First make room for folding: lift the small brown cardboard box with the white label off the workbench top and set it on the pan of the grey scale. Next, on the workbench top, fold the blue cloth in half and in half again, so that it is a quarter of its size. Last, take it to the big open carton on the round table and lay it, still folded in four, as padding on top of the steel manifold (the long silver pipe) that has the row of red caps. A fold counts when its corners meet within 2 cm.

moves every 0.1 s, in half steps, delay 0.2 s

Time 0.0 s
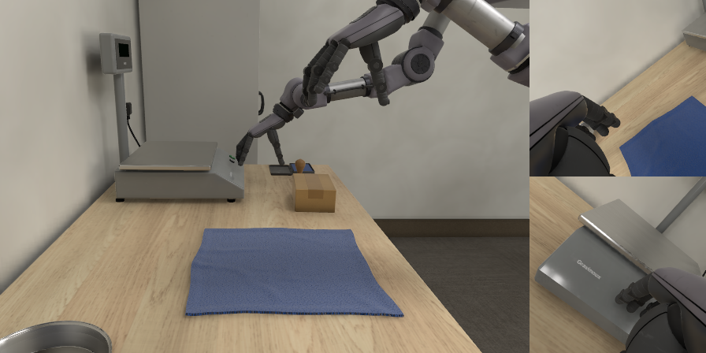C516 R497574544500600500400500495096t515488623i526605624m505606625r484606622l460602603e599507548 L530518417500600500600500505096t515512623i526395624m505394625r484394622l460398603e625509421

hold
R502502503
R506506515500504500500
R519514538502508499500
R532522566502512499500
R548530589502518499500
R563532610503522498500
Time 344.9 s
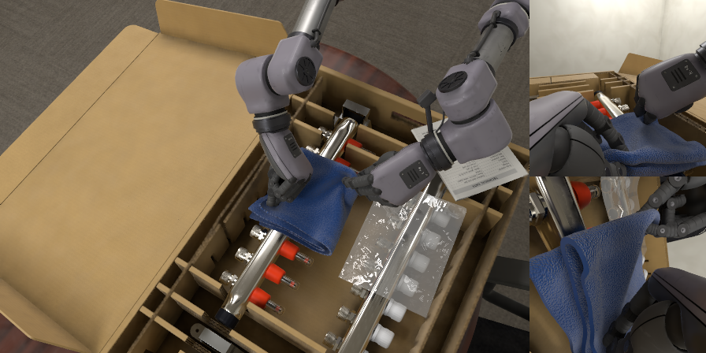C561 R491691342458575449584511446000t512542625i520547624m505545563r488543556l472540551e526625444 L527685349443577528562518577000t510456623i522441625m505455563r488457556l472460551e607644425

L507502504
L507502504
hold
hold
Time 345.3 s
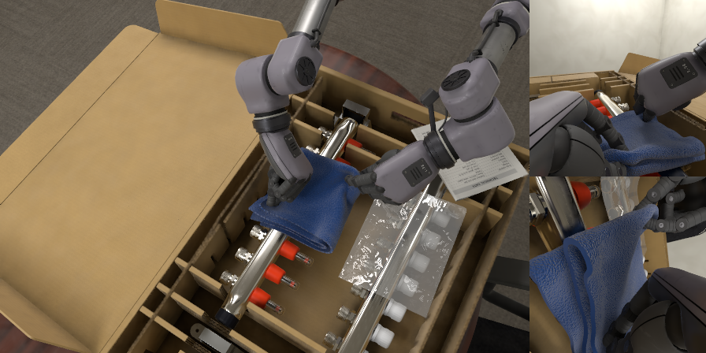C561 R491691342458575449584511446000t512542625i520547624m505545563r488543556l472540551e526625444 L528685350443577528562518577000t510456623i522441625m505455563r488457556l472460551e608645426

hold
hold
hold
L504500501
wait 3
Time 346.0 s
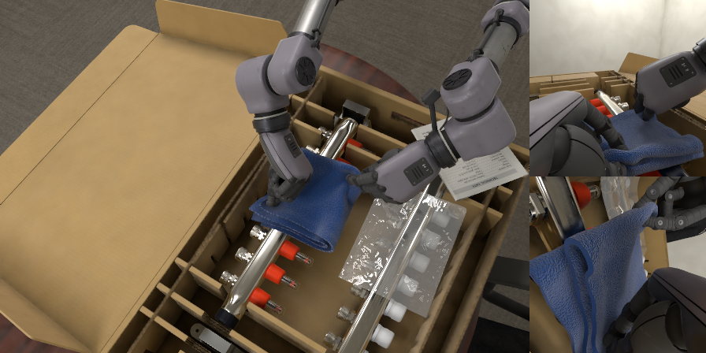C561 R491691342458575449584511446000t512542625i520547624m505545563r488543556l472540551e526625444 L529685351443577528562518577000t510456623i522441625m505455563r488457556l472460551e609645427

hold
L504500499
L506502500
L510502501
R499502502 L509500503
L509500503
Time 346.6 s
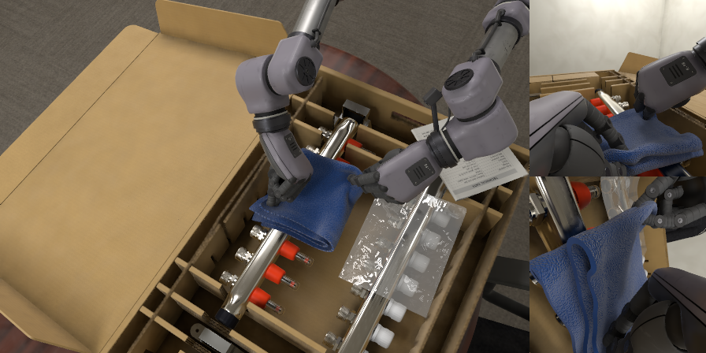C561 R491691342458575449584511446000t512542625i520547624m505545563r488543556l472540551e526625444 L530686351443577528562518577000t511456623i522441625m505455563r488457556l472460551e609645427

L509500503
R500502500 L509502503
L509502503
hold
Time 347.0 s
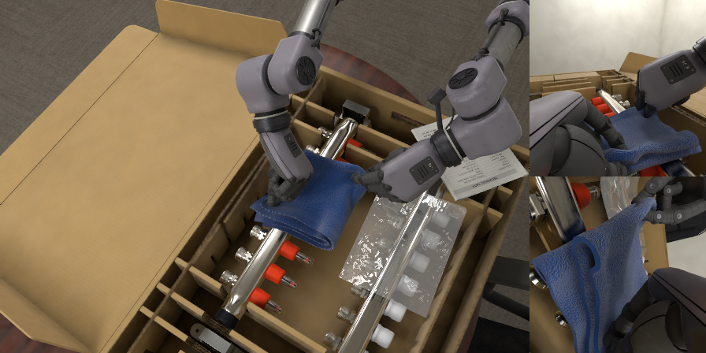C561 R491691342458575449584511446000t512542625i520547625m505545563r488543556l472540551e526625444 L531686351443577528562518577000t511456623i522440625m505455563r488457556l472460551e611646427

hold
hold
L502500501
L506500502
L509500503
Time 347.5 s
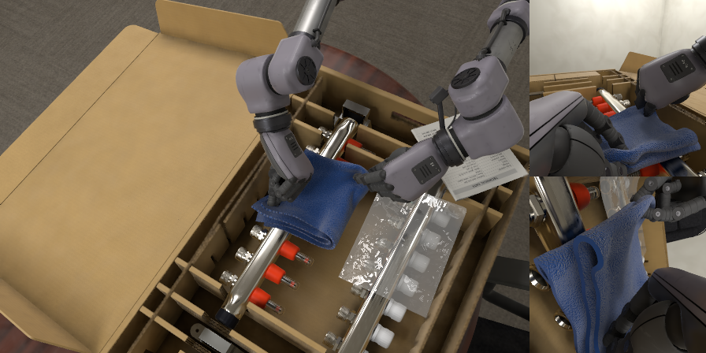C561 R491691342458575449584511446000t512542625i520547625m505545563r488543556l472540551e527625444 L532686351443577528562518577000t511456623i522440625m505455563r488457556l472460551e611646428

L511500506
L509498503
L509498503
L511500504
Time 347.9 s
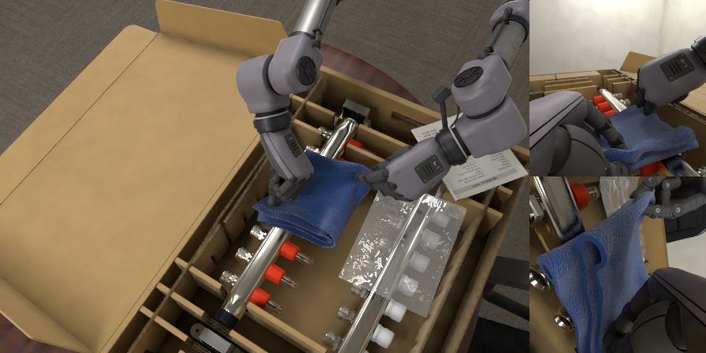C561 R491691342458575449584511446000t512542625i520547625m505545563r488543556l472540551e527625444 L533686352443577528562518577000t511456623i522440625m505455563r488457556l472460551e612646428

L511502506
L509502505
L506500502
hold
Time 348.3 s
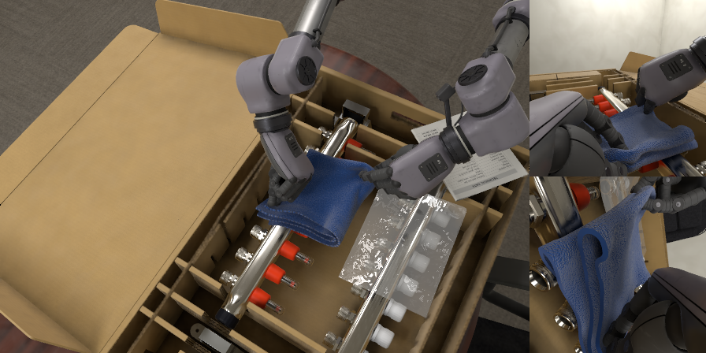C561 R492691342458575449584511446000t512542625i520547625m505545563r488543556l472540551e527625444 L535686353442577528562518577000t511456623i522440625m505455563r488457556l472460551e614647429

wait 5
R500502500 L504500499
R503502499 L507500498
R506502496 L508500496
R506502494 L506498496
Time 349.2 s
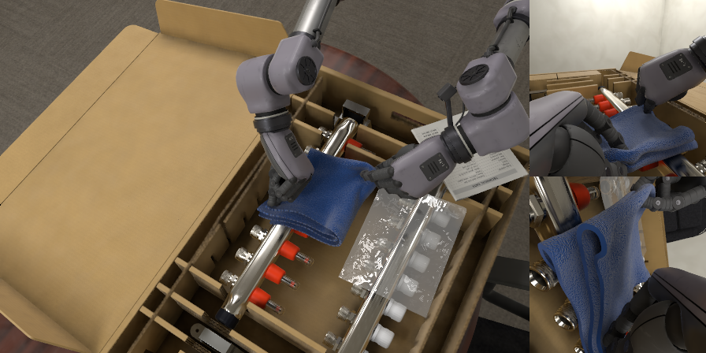C561 R492691342458575449584511446000t512542625i520547625m505545563r488543556l472540551e527625444 L535686353442577528562518577000t511456623i522440625m505455563r488457556l472460551e614647429

R506500494 L504498495
R506500496
R504498499 L501500498
R502494501 L501500498
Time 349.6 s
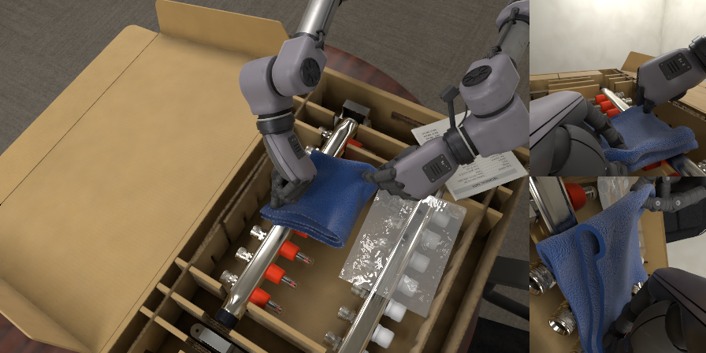C561 R493690341458575450584511446000t512542625i520547625m505545563r488543556l472540551e527624444 L536686352443577528562518577000t511456623i522440625m505455563r488457556l472460551e615647429

R499486504
R493478508
R487470513
R485464514
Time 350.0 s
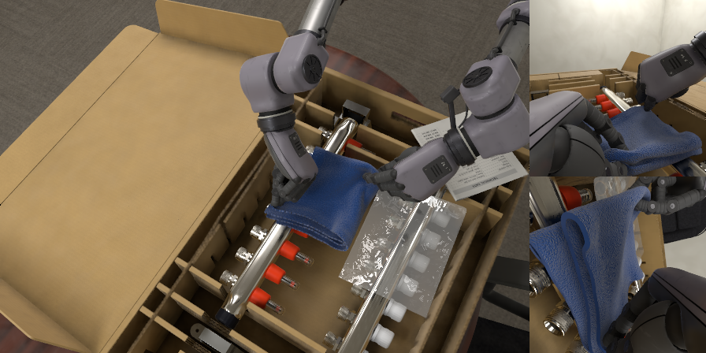C561 R493688342458575450584511446000t512542625i520547625m505545563r488543556l472540551e528625444 L536686351443577528562518577000t511456623i522440625m505455563r488457556l472460551e615647428

R485464512
R489468509
R494482506
Rt503501500i500503501m500500502r500500502l500500501
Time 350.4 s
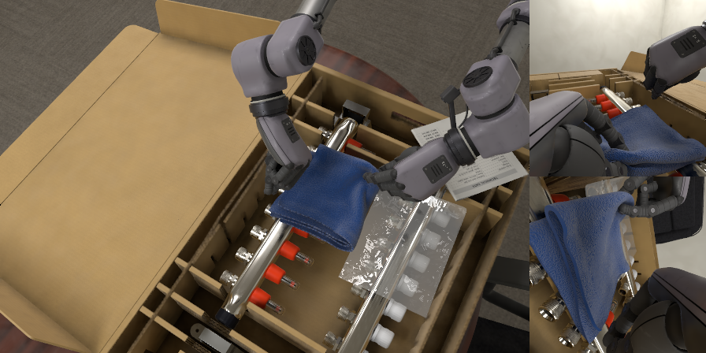C561 R490681344458575449584511446000t512542625i520547625m505545563r488543556l472540551e529628447 L536686352443577528562518577000t511456623i522440625m505455563r488457556l472460551e615647428

Rm500499505r500499505l500499504
Rm500499507r500498507l501498506
Rt502505499i500497499m500499506r500498506
R498498499i500495498m500500504r500499503e500506500 L500498500e500506500
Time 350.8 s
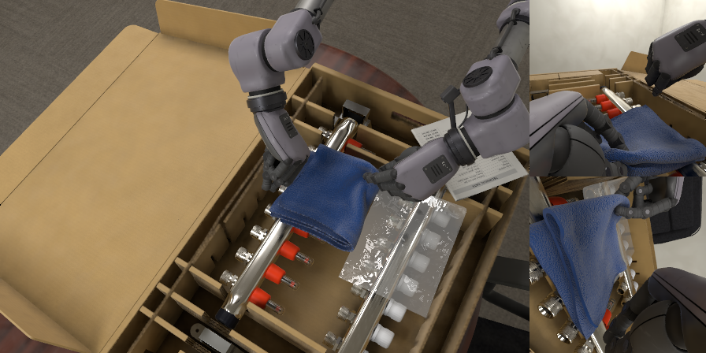C561 R490680345458575450584511446000t513541625i521551626m505544566r488542559l472539553e529629448 L536686352443577528562518577000t511456623i522440625m505455563r488457556l472460551e615647428

Re503516499 Le500516500
Rt501503499i500498499e504526499 Le499526502
Ri500497499m500500501r500500501l500500501e506532500 Le499532502
Rt501503498e505534497 Le497534501
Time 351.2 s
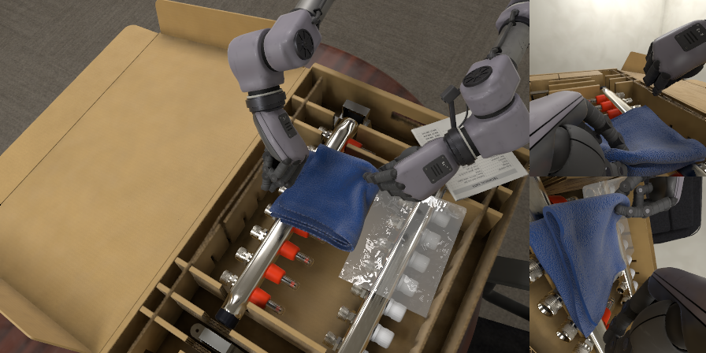C561 R489679345458575449584511446000t514542625i521551626m505544571r489540563l473538557e530630448 L536686351443577528562518577000t511456623i522440625m505455563r488457556l472460551e615648428

Rt502505498i500495498m500500499r500501500e505532497 Le497534501
Rm500500498r500500498l500500499e503528497 L498500499e498530499
R500500500r500500498l500500498 Le498520499
Rm500500498r500500498
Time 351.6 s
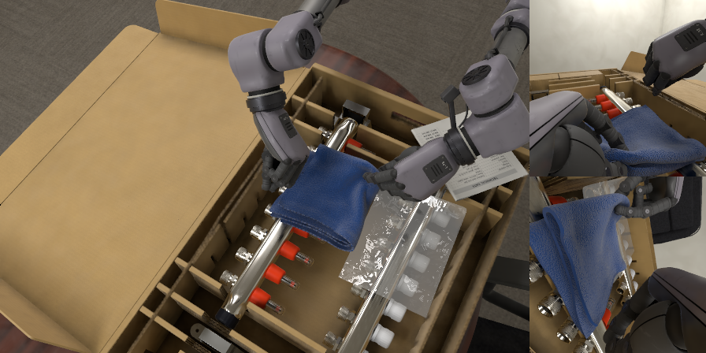C561 R490679345458575449584511446000t513542624i521550625m505544571r489541564l473538558e531636447 L536686352443577528562518577000t511456623i522440625m505455563r488457556l472460551e615655429

Rt501505499l500501498
hold
R500502500t501504498m500500499r500500499
Ri500496499
hold
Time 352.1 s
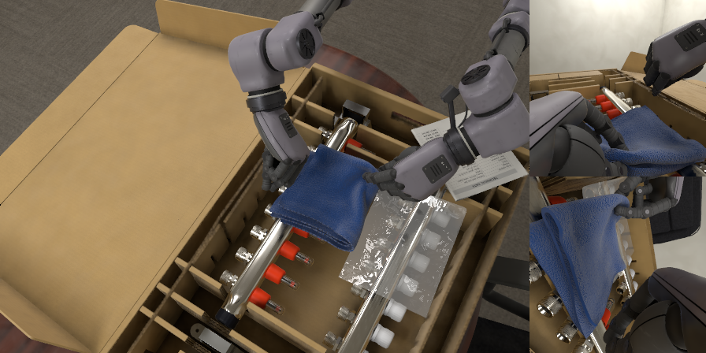C561 R490679345458575449584511446000t513542624i521551625m505544569r489541561l473539555e531639447 L536686352443577528562518577000t511456623i522440625m505455563r488457556l472460551e614658429

R498502499499500491500t501499499i500501500m500500501r500500501l500499501
R496502499496500482500t501487501i501513502m500500503r500500503l500499503
R494502498495500477500t501478501i502524502m500500505r500499505l500499504 L500500500
R497502497495500475500t501479500i502522500m500500505
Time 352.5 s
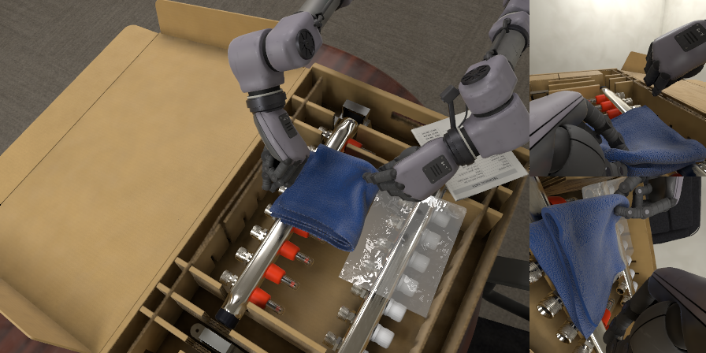C561 R490680345460576449584509446000t513541624i521551626m505544568r489541561l473539555e530639447 L536686352443577528562518577000t511456623i522440625m505455563r488457556l472460551e614658429

R497504497494500473500l500500502
R495504496494500473500i500504499r500500501
R494504498494500473500t500498500
R496504499496500473500t500500501
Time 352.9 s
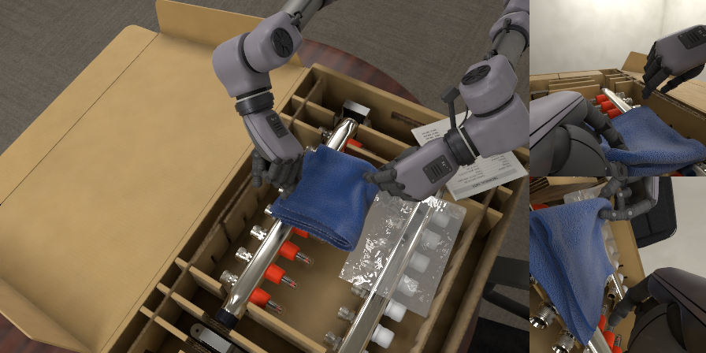C561 R490680344473580446584492446023t514520624i523574626m505543574r489540565l473538559e524638448 L536686351443577528562518577000t511456623i522440625m505455563r488457556l472460551e614658429

R496504499496500473500t501501501i500499500
R494502498494500475500i500499499
R496504499494500475500
R497504497495500475500
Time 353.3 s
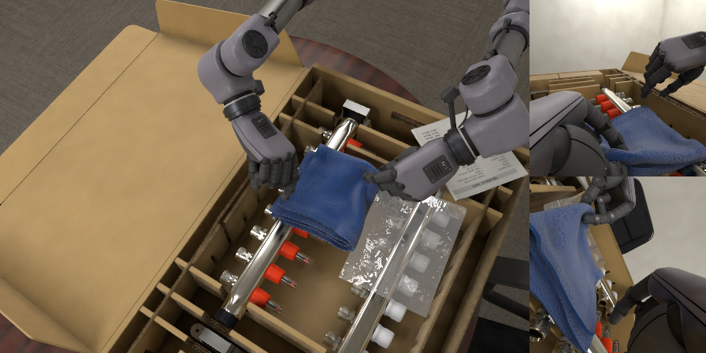C561 R489681343488582444581475447025t514519624i523574626m505543574r489540566l473538559e517637448 L536686352443577528562518577000t511456623i522440625m505455563r488457556l472460551e614658429

R499504497496500482500
hold
hold
hold
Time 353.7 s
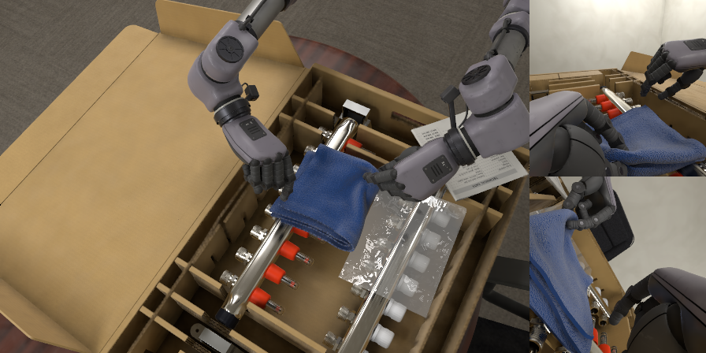C561 R489682343501581441576461448024t515519625i523573625m505543574r489540566l473538559e510634448 L536686351443577528562518577000t511456623i522440625m505455563r488457556l472460551e614658429

hold
R500502500501500498500t500502500i500498500
R504504501t500503499
R506508502499500496500t500501500i500500501
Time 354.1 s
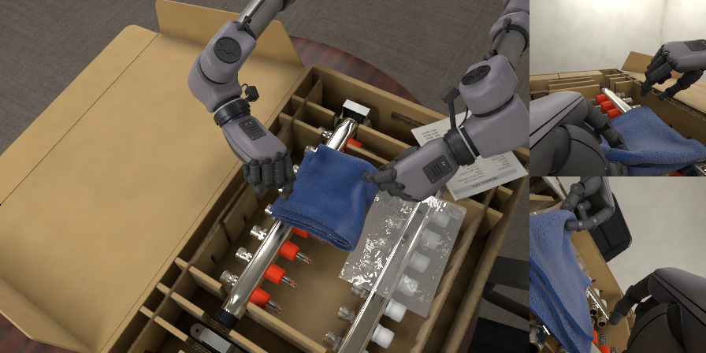C561 R489682343502580440575460448024t515519625i523573625m505543574r489540566l473538559e510635448 L536686352443577528562518577000t511456623i522440625m505455563r488457556l472460551e614658429

R508510503499500496500t500501500i500501500
R508508503499500496500t500505499i500496499m500500499r500500499l500500499
R508508501499500496500t500501500i500498500m500501500r500500501l500499500
R508508501499502496500m500500501r500500501
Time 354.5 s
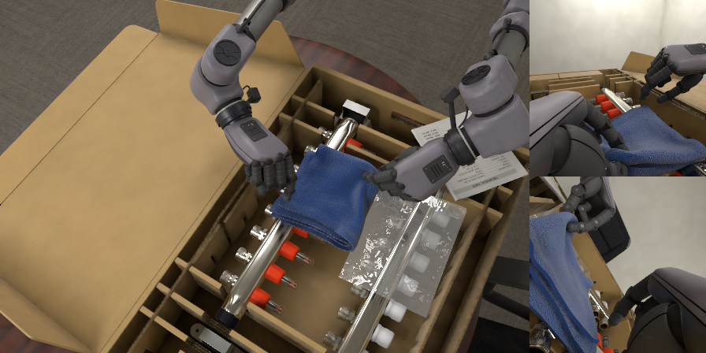C561 R490683343504580440574458448022t515521624i523573626m505543574r489540566l473538559e510635448 L536686352443577528562518577000t511456623i522440625m505455563r488457556l472460551e614658429

R508508501499502496500m500500501l500500501
R508510501499500496500
R506512502499500496500t500499500r500500499
R504510501
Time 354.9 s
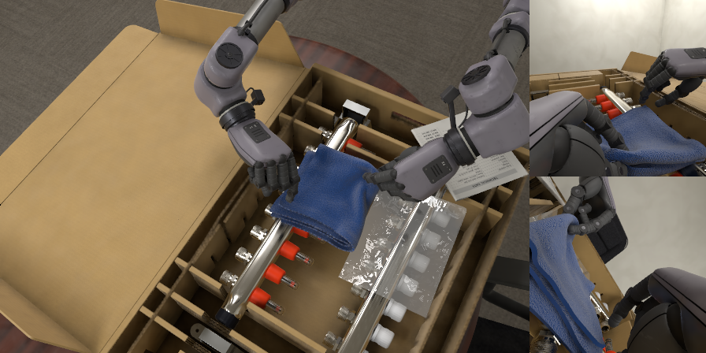C561 R492685343506580440572455447020t515523624i523571626m505544575r489540567l473537560e511635449 L536686352443577528562518577000t511456623i522440625m505455563r488457556l472460551e614658429

R504510501
R502512501
R500512500
R498512499
